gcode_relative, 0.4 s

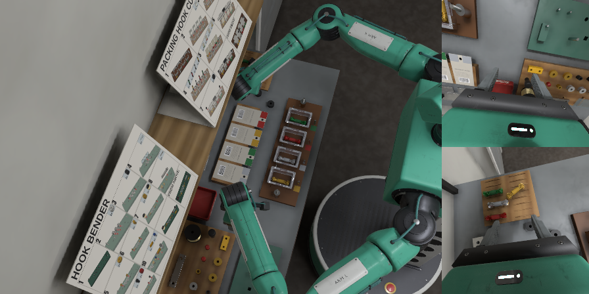R 679 -258 58, -1 -62 -78, -100 1 1, 70. L 561 281 118, 0 0 -100, -1 100 0, 74. Base. Camera 387 742 1755, 17 -38 -91, -95 -31 -4

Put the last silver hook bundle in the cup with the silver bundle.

T1 G91 G1 X40.5 Y-56.8 Z-16.7 A-4.9 B0.0 C-0.1 S69.6
